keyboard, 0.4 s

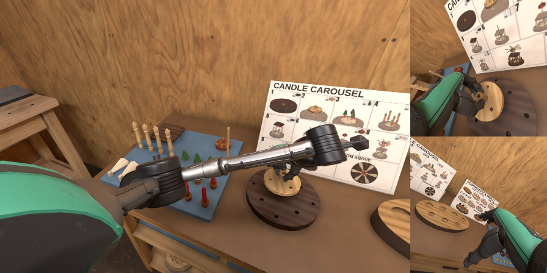R 540 176 -57, 15 97 20, 57 -25 78, 96, tips 15 -12 123, 21 106 124, 4 106 125, -13 107 122, -28 104 102. L 208 419 379, 0 100 1, 17 1 -99, 11, tips 15 -36 123, 24 -62 125, 6 -61 125, -10 -43 56, -22 -42 51. Base. Head 36 32. Camera 509, -3 58 81, 100 5 0

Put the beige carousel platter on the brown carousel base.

L> d4 f3 s13 i1 q4 j1 x11 thumb 0 1 1
